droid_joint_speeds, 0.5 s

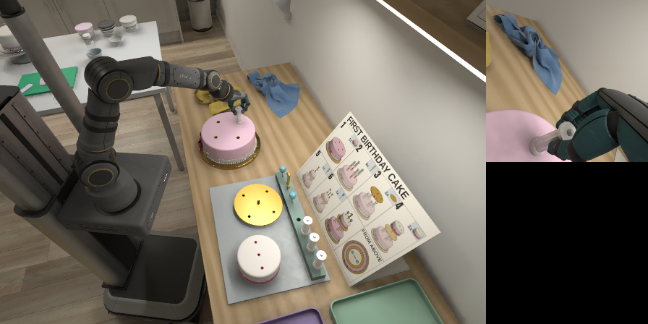R joints -36 22 13 103 -28 20 31, 411 375 151, 1 1 -100, 78 62 2, 15, tips 13 24 105, 18 52 106, 4 52 105. Torso joints 530. Base. Camera 560 -465 882, -11 63 -77, 99 12 -4

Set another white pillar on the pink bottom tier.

[0.11, -0.10, 0.12, -0.07, 0.15, 0.16, -0.17, 0.55, 0.000, -0.018, 0.000, 0.000, 0.022, 0.000, 0.000, 0.020, 0.000, 0.000, 0.000, 0.000, 0.000]
